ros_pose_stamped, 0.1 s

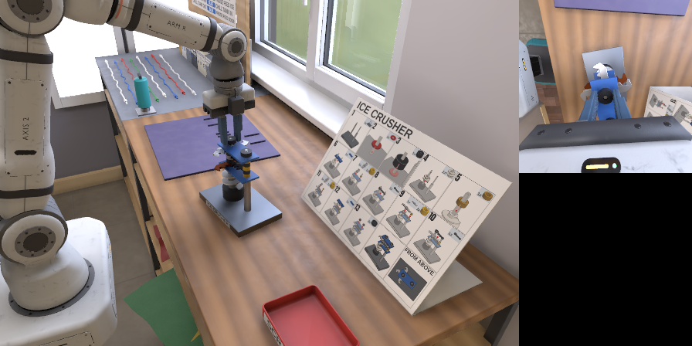R 498 128 196, 0 0 -100, 98 18 0, 25. Camera 266 -694 643, 29 79 -54, 94 -35 0
pose: {position: {x: 0.4983, y: 0.1282, z: 0.1961}, orientation: {x: -0.642, y: -0.767, z: -0.002, w: 0.001}}
gripper: {position: 0.0251}

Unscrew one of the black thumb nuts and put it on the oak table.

pose: {position: {x: 0.4983, y: 0.1283, z: 0.1959}, orientation: {x: -0.443, y: -0.896, z: -0.004, w: -0.003}}
gripper: {position: 0.0001}
